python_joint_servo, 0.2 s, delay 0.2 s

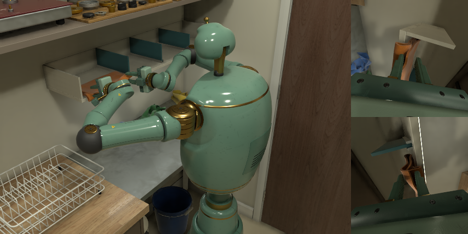R joints 103 9 -95 119 60 -128 55, 493 36 1306, 99 9 -11, -11 -1 -99, 26. L joints 97 69 -80 139 56 -80 7, 498 237 1308, 94 -12 -31, 31 -4 95, 26. Torso joints 435. Base. Camera -610 1098 1919, 54 -69 -48, -79 -61 -1
right.servo_j([1.789, 0.163, -1.662, 2.070, 1.048, -2.234, 0.958])
right.gripper.move(0.026)
left.servo_j([1.689, 1.196, -1.403, 2.420, 0.984, -1.402, 0.115])
left.gripper.move(0.026)
torso.move(0.435)
base.move(0.000, 0.000, 0.000)

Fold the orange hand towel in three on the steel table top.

right.servo_j([1.778, 0.163, -1.672, 2.073, 1.039, -2.238, 0.967])
right.gripper.move(0.023)
left.servo_j([1.691, 1.197, -1.429, 2.420, 0.959, -1.390, 0.125])
left.gripper.move(0.022)
torso.move(0.440)
